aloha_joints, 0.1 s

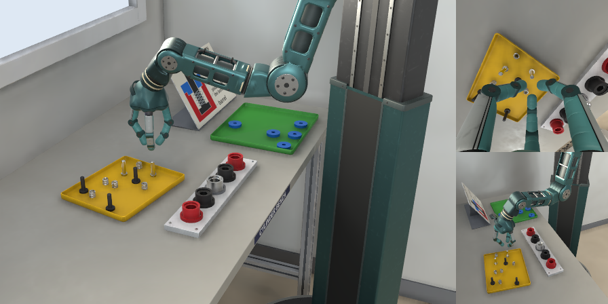R joints 45 8 99 -13 -69 -160, 354 -306 923, 0 0 -100, -44 90 0, 22, tips 0 -19 152, 16 10 152, -16 9 152. Torso joints 811. Base. Camera 1043 892 1576, -55 -71 -45, -79 61 1
[0.785, 0.139, 1.721, -0.228, -1.197, -2.797, 0.15, 0.000, -0.019, 0.152, 0.016, 0.010, 0.152, -0.016, 0.009, 0.152, 0.811, 0.000, 0.000, 0.000]

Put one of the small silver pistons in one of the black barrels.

[0.785, 0.139, 1.728, -0.228, -1.203, -2.799, 0.15, 0.000, -0.019, 0.152, 0.017, 0.009, 0.153, -0.016, 0.010, 0.153, 0.804, 0.000, 0.000, 0.000]
